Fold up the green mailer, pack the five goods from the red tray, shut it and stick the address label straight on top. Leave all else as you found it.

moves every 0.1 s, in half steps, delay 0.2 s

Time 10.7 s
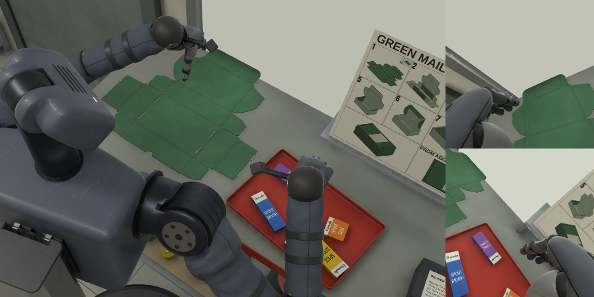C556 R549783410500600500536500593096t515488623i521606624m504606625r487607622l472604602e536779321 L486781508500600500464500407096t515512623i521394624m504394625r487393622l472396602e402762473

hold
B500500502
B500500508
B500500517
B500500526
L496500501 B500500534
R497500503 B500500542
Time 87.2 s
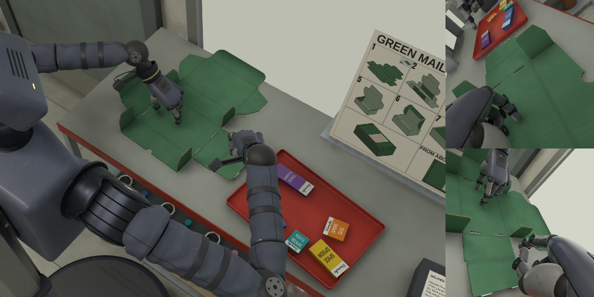C556 R516818453500599511484489598000t533578594i528610622m505540564r490538559l478538555e524774346 L465839505501600501419501558035t515488624i515420625m506456569r490459561l478460556e369783510

R498522490486536491500 Lt501494500i501503500
R499520492484534491500 Lt501492500i501505500m500500499r500500499l501500499
R500522494486534493500 Lm500500498r500500498
R500524494487534490500 Ll500499498
R498526494488534485500 Lt501493500i501504500
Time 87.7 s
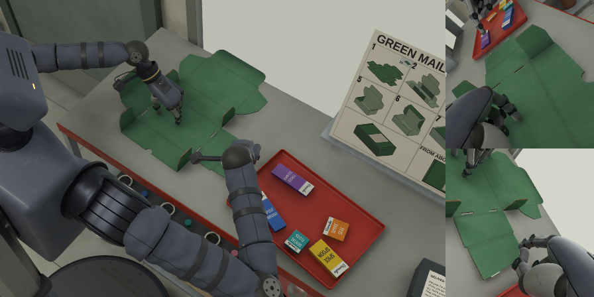C556 R516822448509600496516502599000t533578594i528610622m505540564r490538559l478538555e522778347 L465839505501600501419500558035t515488624i515420625m506456569r490459561l479460555e369783510

R497526497491532482500 Lt501494500
R496528500492530480500
R497532499492532480500 Ll501501501
R499534498494532479500 Li500503501m500500501r500500501
R497538499494530479500
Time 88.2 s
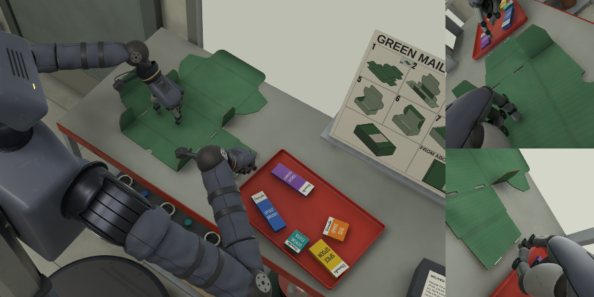C556 R515829446521597484545504589000t533578594i528610622m505540564r490538559l478538555e518788354 L465839505501600501419500558035t515488624i515420625m506456567r490459559l478459554e369783510

R494542502493526481500
R497544508492514486500 Lt501495500
R499540509493504492500 Li501502500m500500501r500500501l500500501
R500528511 Lt501496500i501501500
R498514512501500504500 Lm500500502r500500501l500500501
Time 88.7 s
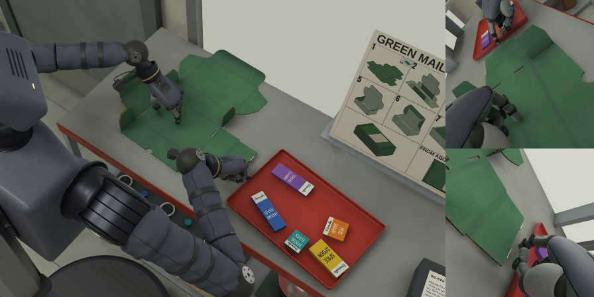C556 R514838445532591474564500577000t533578594i528610622m505540564r490538559l478538555e510799362 L465839505501600501419501558035t514488624i515420625m506456568r490459560l479460555e369783510

R497510510510500515500i502500500 Lr500500501
R497508510519498527500e510484466 L492540501l501500501
R500508506523498532500i503499500e512476454 Lr500500501e497506497
R503508503523498532500i503498500e511474451
R503510503523498532500 Lm500500501
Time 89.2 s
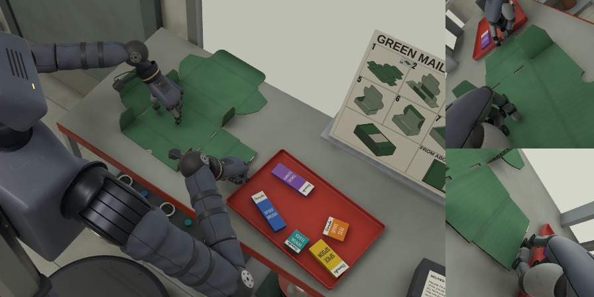C556 R513840447521596484564499577000t533578594i527611621m505540564r490538559l478538555e509799359 L465839506501600501419501558035t514488623i515420625m506456570r490459562l479460556e369783510

R501508504523500530500i504497501 Li500502501
R501506502522500528500 Lt501495501
R501504504519498527500i504497501 Lm500500499
R500502504515498522500i504497501 Li501502500r500500499l500500499
R498498507510498515500
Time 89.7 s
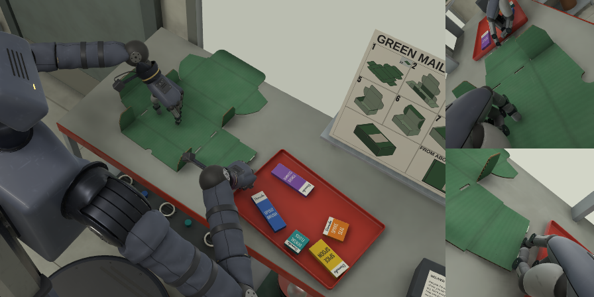C556 R512841447496600504564499576000t533578594i528611621m505540564r490538559l478538555e511793347 L465839505502600501419501558035t514488624i515421625m506456571r490459563l479460557e369782511

R497490508502498506500i504497501
R495488509497496499500 Lt501494500i501503500
Ri503497501 Lt501492500i501505501m500500498r500500499l500500499
Lt501491500m500500497r500499498l500499498
R497500508500498500500 Lm500500497r500499498
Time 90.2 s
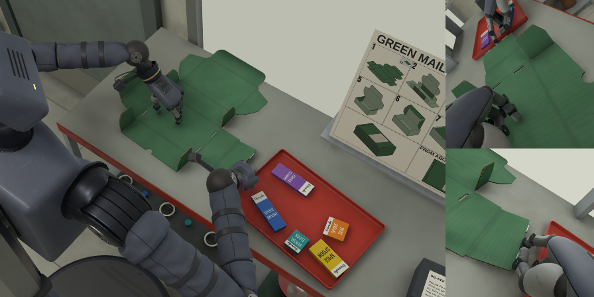C556 R512839447489599509564500576000t533578594i529610621m505540564r490538559l478538555e512790343 L465839505501600501419500558035t515488624i515420625m506456570r490459562l479460556e369782511

Lt501493500i501503500
Lt500494500i500502500
Lt500495500m500500501r500500501l500501501
R497500510 Lt500496500i500501500m500500502r500501502
R494492511 Lm500500503l501501502
R489484515 Lt501496500m500500503r500501502l501500502
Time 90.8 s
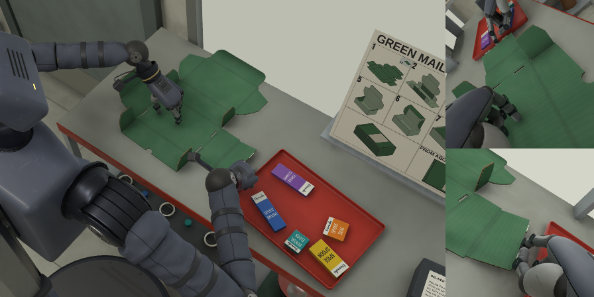C556 R512839447490599509565500576000t533578594i529610621m505540564r490538559l478538555e512790344 L465839505501600501419500558035t514488624i515421625m506456567r490458560l478460554e369782511

R486476519
R484474519 Lt501495501i501502501
R481474523 Lt501494501i501503501
R479482523499496503500i503499500 Lm500500499r500500499l500500499
R480502525502496506500
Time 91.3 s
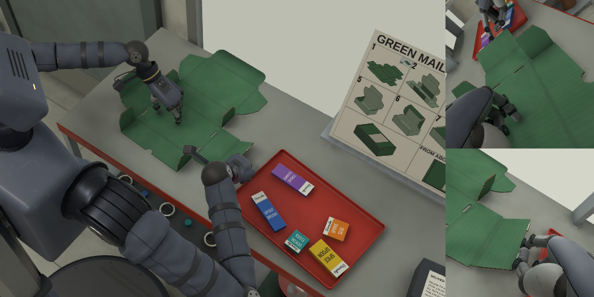C556 R509834449490599510565499576000t533578594i529609622m505540564r490538559l478538555e512791346 L465839505501600501419500558035t514488624i515420625m506456570r490459562l479460556e369782511

R482514524504492505500i503500500 Lt501495500i501502500
R482516526503482503500
R482512526502474499500i502500500 Lt501496500i501501500
R486512525501470497500t499498504i502500500
R492512518501470497500t499496506 Lt501495500i501502500
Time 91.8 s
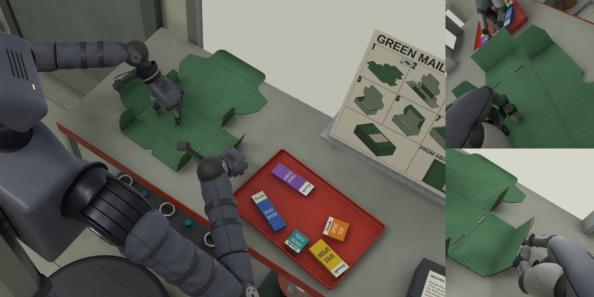C556 R504833454487598512559498581000t533581590i530609622m505540564r490538559l478538555e512793349 L465839505501600501419500558035t514488624i515420625m506456569r490459562l479460556e369782511

R504504511502470499500t500499502
R519502499502468499500 Lt500494500i500503500
R543500479503468497500i502500500 Li500503501m500500499
R563494462502468495500i502500500
R573488456499466492500 Lt501495501
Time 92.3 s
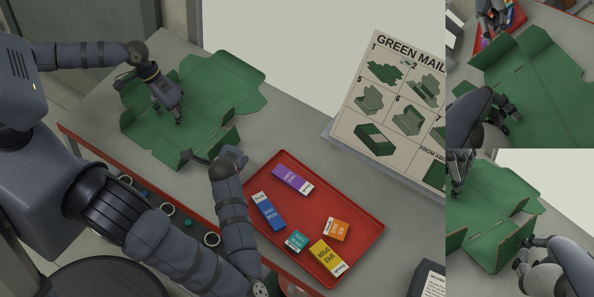C556 R505834455486598511535494594000t533578595i529610621m505540564r490538559l478538555e516788349 L465839505501600501419500558035t514488624i515420624m506456569r490459562l479460556e369782511

R565482468498468490500i500501500 Li501502500
R537480496504468494500i498500500 Lt501496500m500500501
R510478520508468499500i498500500 Li501501500r500500501l500500501
R499478530511468500500 Lt501494500i501503500
R497478531511470500500 Lr499500500
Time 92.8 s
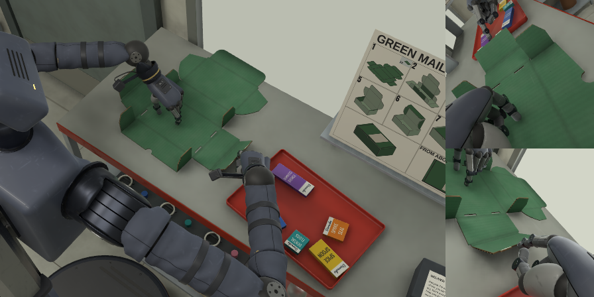C556 R519829448490599510505490599000t533578595i530610622m505540564r490538559l478538555e524770341 L465839505501600501419500558035t514488624i515420625m506456569r490459562l479460556e369782511

R499478530511470500500 Lt501495501m500500499l500500499
R499476530513468499500 Li500503501
R496478534513468499500 Li500502501
R496480534511468500500 Lt501494500i501503501
R498480533511468500500 Lt501493500i501504500r500499499
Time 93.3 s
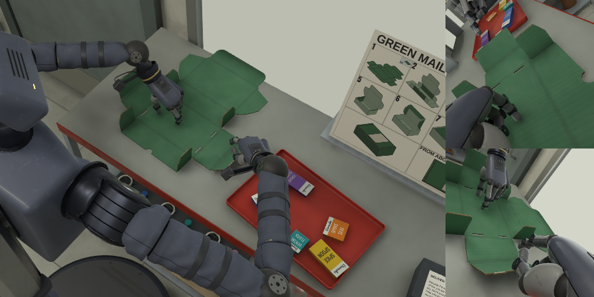C556 R517822455487597518477479595000t533578595i529610622m505540564r490538559l478538555e525771346 L465839505501600501419500558035t514488624i515420625m506456569r490460562l478460556e369782511

R501478530511470500500e504512533 Lt501494500i501503500
R500478528511470500500 Lt501495500
R501478530512470497500 Li500502500
R500478532513468499500
R500482528509474501500 Lm500500501r500500501
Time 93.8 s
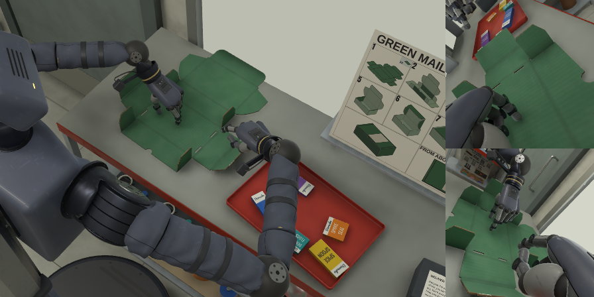C556 R516815462481595524451470582000t533578595i529610622m505540564r490538559l478538555e526776355 L465839505501600501419500558035t515488624i515420625m506456569r490459561l478460555e369782511

R503492518504486500500
Lt501496501l501500501
hold
hold
Rt500499501i499500500 Lt501496500
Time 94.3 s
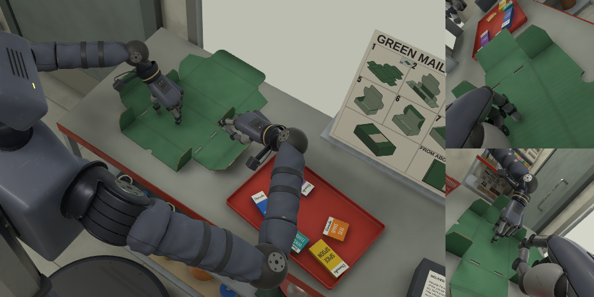C556 R515812466478594527439465571000t533578595i529610622m505540564r490538559l478538555e526779363 L465839505501600501419500558035t514488624i515420625m506456569r490459562l479460556e369782511

Rt499489513i496499501m500500501
Rt495460529i492498502m501501504r500500502
Rt489432529i490497502m501501505r500501504l501500502
Rt487431517i492496502m501503508r500502506
Rt487446501i494497501l500501504
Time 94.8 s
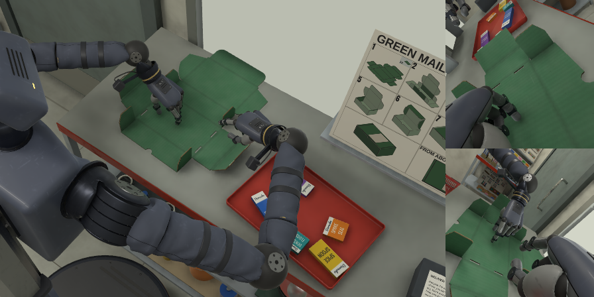C556 R515812466478594526439465571004t531556616i523609623m506540567r490538560l478538555e526779363 L465839505501600501419500558035t514488624i515420625m506456569r490459562l479460556e369782511

Rt492470495m500502504r500501503l500501503
hold
Rr500500501
hold
Rt499500500
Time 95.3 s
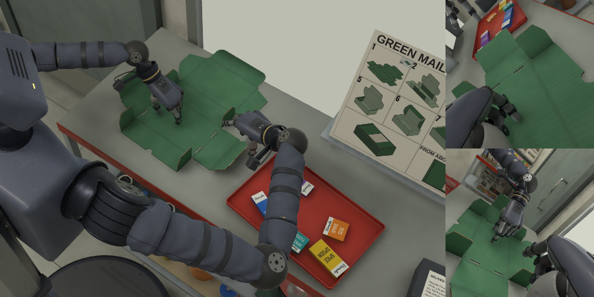C556 R515812466478594526439465571070t516488623i515604624m506543574r490540565l478539559e526779363 L465839505501600501419500558035t514488624i515420625m506456569r490459562l479460556e369782511

Lt501495501
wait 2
Lt501495500i501503501l500500499
Lt501494500i501504501m500500499r500500499
Lt501493500r500500498
Lt501494500m500500498l500500499
Lt501495500i501502500m500500499
Lt501496500
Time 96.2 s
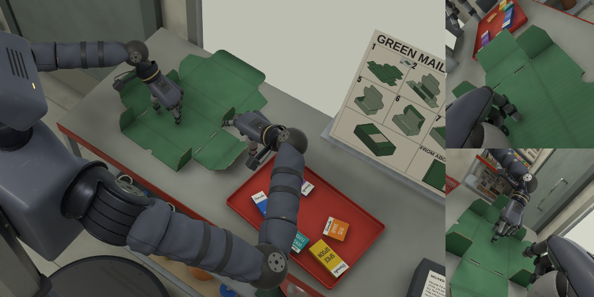C556 R515812466478594526439465571071t515488623i515604624m506543574r490540566l478539559e526779363 L465839505501600501419501558035t514488624i515420625m506456568r490459561l478460555e369782511

Li501501500m500500501r500500501l501500501
Li500501500m500500502r500500502
Ll501500502
Lm500500502
Lt501497501r500500501
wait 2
Lt501495501i501503501
Lt501493500i501504501m500500499r500500499l500500499
Li501505501m500500498r500500498l500500498
Lm500500497r500500497
Lt501494500i501503500
